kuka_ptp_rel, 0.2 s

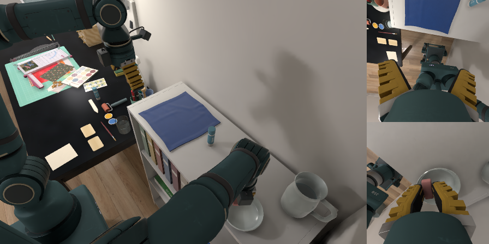R joints -1 20 2 103 -24 61 -41, 523 -219 74, 0 0 -100, 83 -56 0, 16. L joints -16 4 5 92 -19 92 22, 433 170 292, 0 0 -100, 0 -100 0, 87. Torso joints 149. Camera 250 -358 689, 39 55 -74, 80 -60 -2

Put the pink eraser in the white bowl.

R: PTP_REL {A1 1.65, A2 0.65, A3 -1.54, A4 -2.49, A5 0.85, A6 0.55, A7 1.43}
R: GRIP(12.0)
